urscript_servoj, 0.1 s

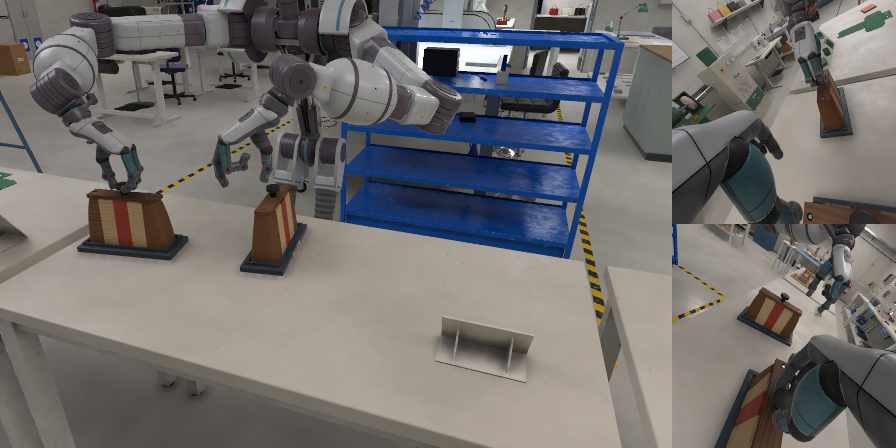R joints 106 39 -102 77 127 -61 -67, 768 -145 181, -1 -2 -100, -4 100 -2, 25, tips 20 35 153, 33 81 154, 8 79 153. L joints 75 48 -52 98 77 -70 -9, 745 196 235, 0 0 -100, -66 76 0, 46, tips 21 -13 152, 22 -103 153, 9 -54 92. Torso joints 531. Base. Camera 1639 748 627, -84 -31 -44, -35 94 1
servoj([1.8514, 0.6839, -1.7874, 1.3363, 2.2142, -1.0681, -1.1673]) # right
rq_move(202) # right
set_thumb([0.020, 0.035, 0.153]) # right
set_index([0.033, 0.081, 0.154]) # right
set_middle([0.008, 0.079, 0.153]) # right
servoj([1.3080, 0.8443, -0.9029, 1.7156, 1.3524, -1.2164, -0.1501]) # left
rq_move(157) # left
set_thumb([0.021, -0.013, 0.152]) # left
set_index([0.022, -0.103, 0.153]) # left
set_middle([0.009, -0.054, 0.092]) # left
set_torso([0.531])
set_base([0.000, 0.000, 0.0000])

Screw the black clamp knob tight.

servoj([1.9203, 0.7585, -1.8957, 1.4983, 2.0973, -0.7820, -0.7563]) # right
rq_move(234) # right
set_thumb([0.024, 0.060, 0.145]) # right
set_index([0.032, 0.069, 0.151]) # right
set_middle([0.008, 0.069, 0.150]) # right
servoj([1.3068, 0.8435, -0.9037, 1.7128, 1.3524, -1.2161, -0.1520]) # left
set_thumb([0.021, -0.012, 0.152]) # left
set_base([0.000, 0.000, 0.0001])
